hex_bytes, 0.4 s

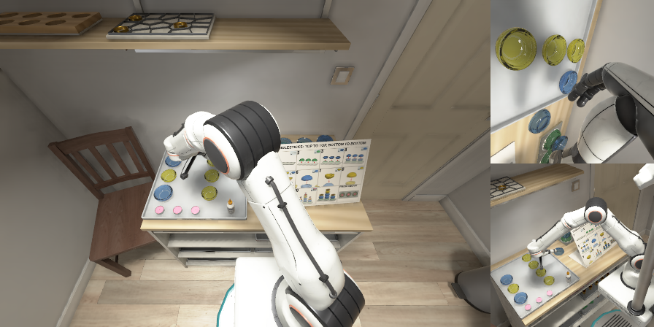R -68 677 609, 83 54 16, -39 34 86, 98, tips 21 7 177, 33 126 178, 9 126 178, -14 57 94, -30 55 85. Base. Head 0 50. Camera 828, 0 77 64, 100 0 0

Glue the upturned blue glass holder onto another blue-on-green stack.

7968E59E65859B1816481800800800800800800800800800800800800800800800800800800800800
